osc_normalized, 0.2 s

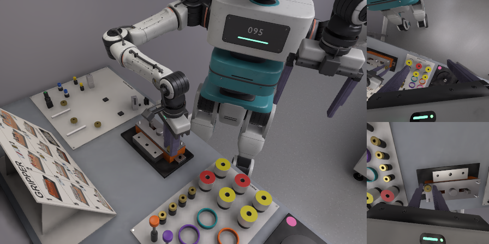R 471 -167 927, 0 0 -100, -69 -72 0, 31. L 407 167 1175, 0 0 -100, 0 100 0, 128. Base. Camera 1012 -13 1613, -69 -15 -71, -29 95 8

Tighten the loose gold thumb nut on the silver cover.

[0.000, 0.000, 0.000, -0.003, 0.000, 0.649, 0.51, 0.000, 0.000, 0.000, 0.000, 0.000, 0.000, -1.00, 0.000, 0.000, 0.000]
